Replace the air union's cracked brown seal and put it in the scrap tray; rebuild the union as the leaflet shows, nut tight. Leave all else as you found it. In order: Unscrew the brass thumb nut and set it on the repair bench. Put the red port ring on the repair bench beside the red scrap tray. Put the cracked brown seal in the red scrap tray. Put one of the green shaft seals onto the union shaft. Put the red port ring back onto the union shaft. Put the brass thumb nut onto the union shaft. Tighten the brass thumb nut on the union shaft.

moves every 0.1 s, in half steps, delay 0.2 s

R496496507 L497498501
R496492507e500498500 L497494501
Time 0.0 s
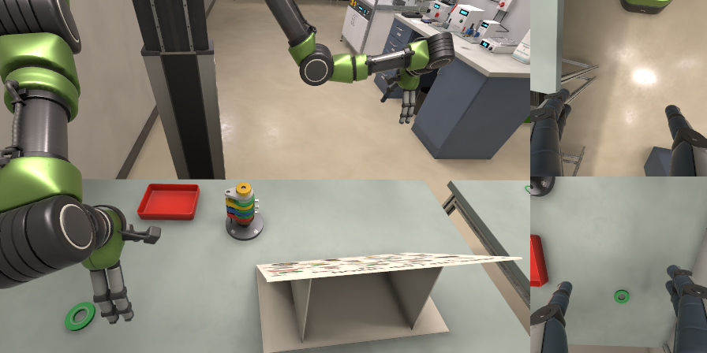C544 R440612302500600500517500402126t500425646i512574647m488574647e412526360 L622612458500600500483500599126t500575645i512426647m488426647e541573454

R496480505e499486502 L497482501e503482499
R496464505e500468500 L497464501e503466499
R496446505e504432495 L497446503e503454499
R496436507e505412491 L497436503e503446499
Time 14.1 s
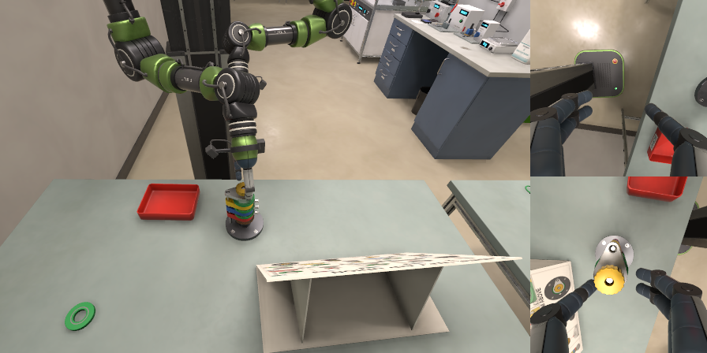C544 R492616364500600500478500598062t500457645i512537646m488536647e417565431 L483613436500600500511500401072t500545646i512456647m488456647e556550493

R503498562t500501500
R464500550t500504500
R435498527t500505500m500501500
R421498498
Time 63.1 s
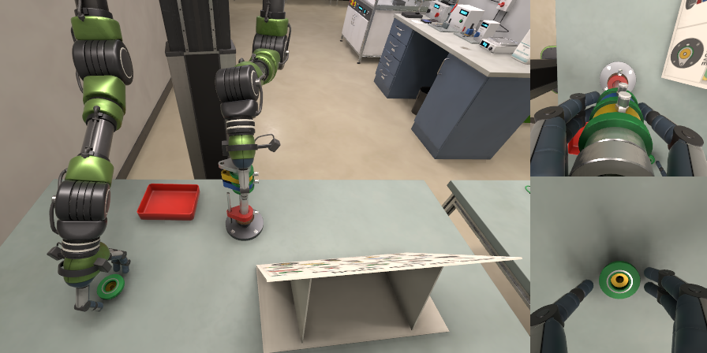C544 R414649310500600500518500598070t500456646i512543646m488543647e405559407 L490612359500600500512500401049t500533645i512467646m488466646e506566460

R499494502 L506474502500498500500
R503474503 L521470502500494500500
R510452508 L535478503500490500500
R533436524497496501500 L559498504500486500500
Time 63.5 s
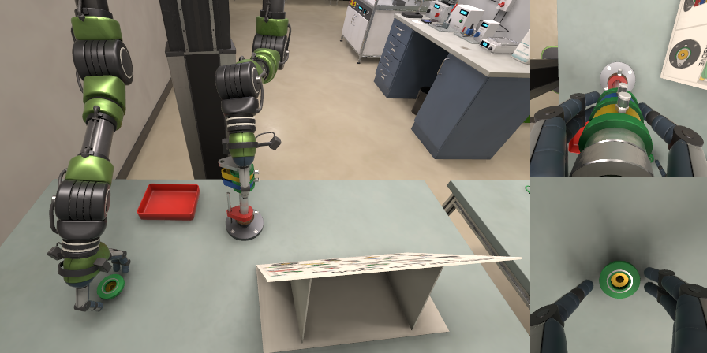C544 R414648310500600500518500598070t500456646i512543646m488543647e405560407 L491610359500600500513500401049t500533645i512467646m488466646e506566460

R558430543499494502500 L576516505500482500500
R584432558500492500500 L593530505500478500500
R599434566500492500500 L602538504500474500500
R604438568500492500500 L606542504500474500500
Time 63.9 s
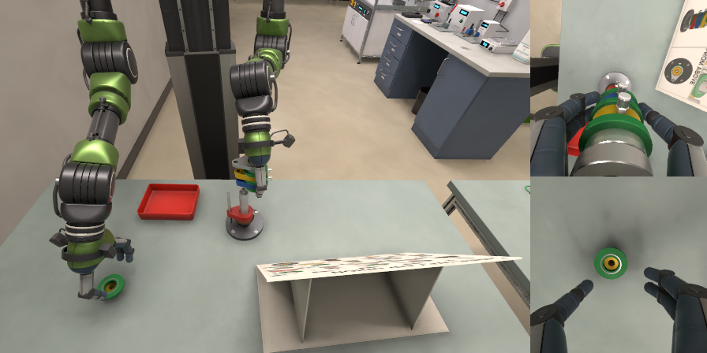C544 R422637315500600499515501599070t500456646i512543646m488543647e406563415 L502611359500600500522500402049t500533645i512467646m488466646e507567461

R605438571500492500500t500499500i500501500 L606544504500474500500
R607438571503492499500 L605544506500474500500
R610436575503492499500 L603544507498474499500
R609438577503492499500 L598546507498474499500
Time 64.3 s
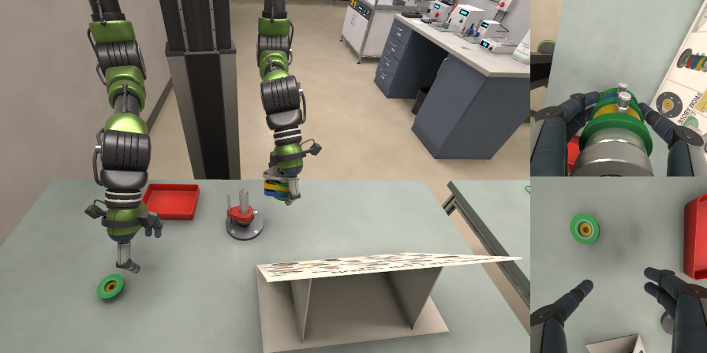C544 R440627326500600499510501599071t500455646i512543646m488543647e408564424 L519619359499600501537501407049t500533645i512467646m488466646e508567461

R609440576500492500500i500501500m500501500 L597548507498474499500
R606440575501492498500 L595552504501474498500
R604440572501490498500 L596556502501474498500
R603440572503490499500 L594558501499474497500
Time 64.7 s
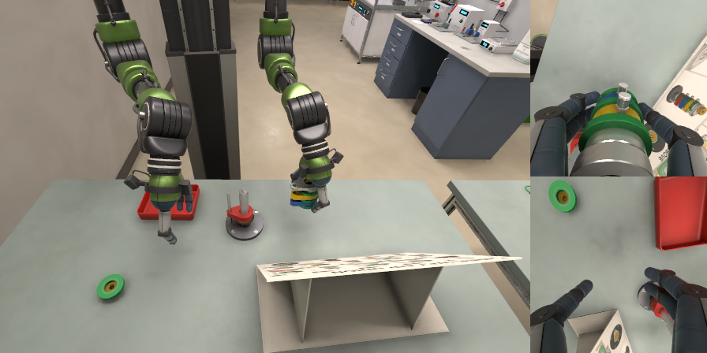C544 R458617338500600499506501600072t500455646i512544646m488544647e411565427 L536628359499600500550501413049t500533645i512467646m488466646e510566458

R603442572502490501500t500499500i500501500m500501500 L594558501498476499500
R604444572500492500500 L594558503498476499500
R602450574500492500500 L593558505498476499500
R589476564501494498500 L586554507500478500500
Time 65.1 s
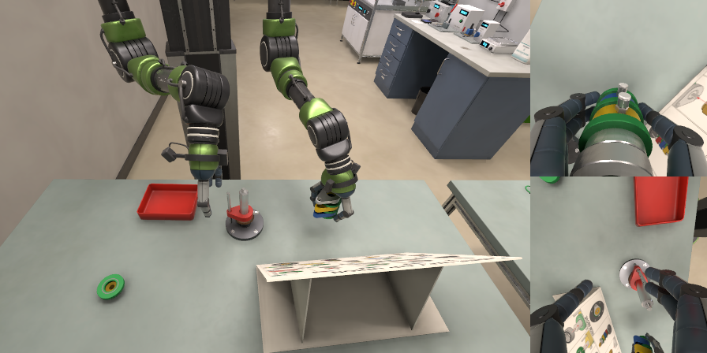C544 R476607349500600499500501600073t500455646i512544646m488544647e415564428 L552638359499600500562501422049t500533645i512467646m488466646e513565452

R570504552503494499500 L578548505501480498500
R542534534 L561536505499484497500
R519546518 L542524504499488497500
R505536509 L522512505
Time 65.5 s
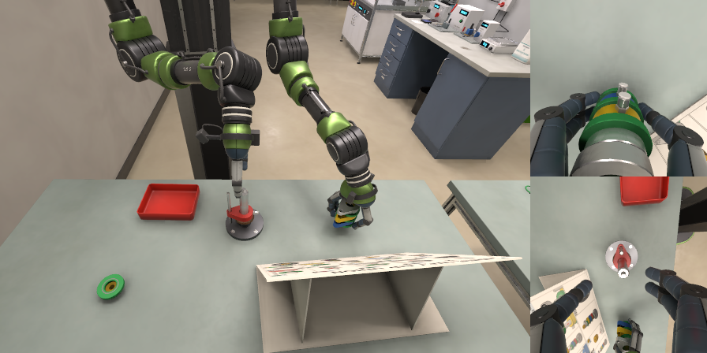C544 R489606358500600500497500600073t500454646i512545646m488544647e420563427 L566647359499600500571501429049t500533645i512467646m488466646e518563445

R496520505
R497506503 L501498503
hold
hold
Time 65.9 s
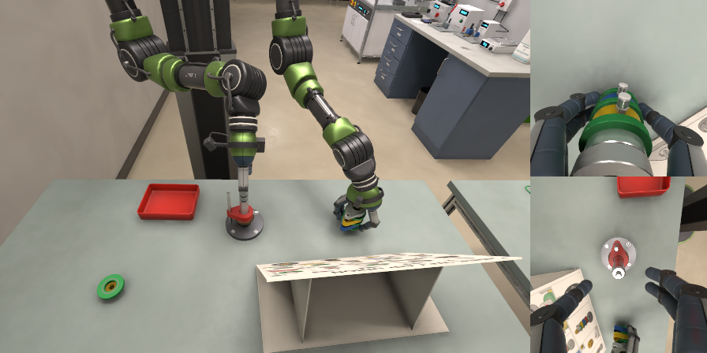C544 R490611359500600500497500600073t500454646i512545646m488544647e420563428 L569649360500600500573500432049t500533645i512467646m488466646e520563444

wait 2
R496498500 L496494500
hold
L496494500
hold
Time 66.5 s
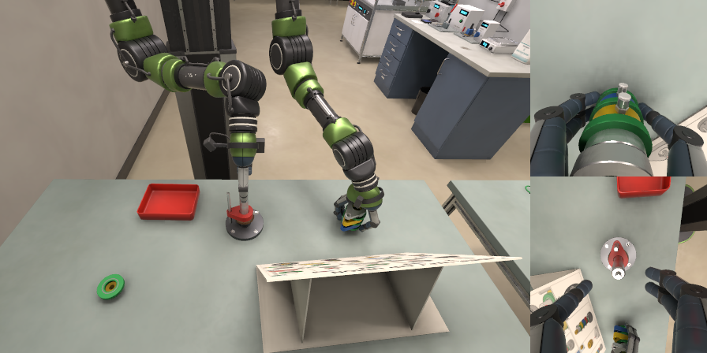C544 R490611359500600500497500600073t500454646i512545646m488544647e420563428 L569649359500600500573500432049t500533645i512467646m488466646e520563444

hold
R497516501
R497536501498500499500
R496558499 L497496501
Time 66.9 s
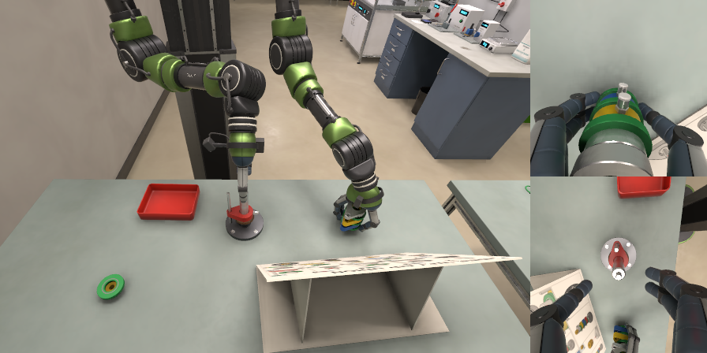C544 R490611359500600500497500600073t500454646i512545646m488544647e420563428 L568649359500600500573500432049t500533645i512467646m488466646e520563444

R496572499
R496582499
R496584500
R496580500
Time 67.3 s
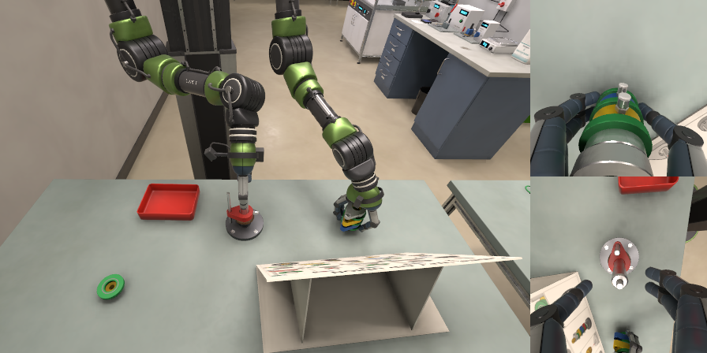C544 R490619358500600500497500600073t500454646i512545646m488544647e420564428 L568649359500600500573500432049t500533645i512467646m488466646e520563444

R496572500
R496560500
R497546501t500504500i500496500m500496500 L497496501
R499528502t500505500i500495500m500495500
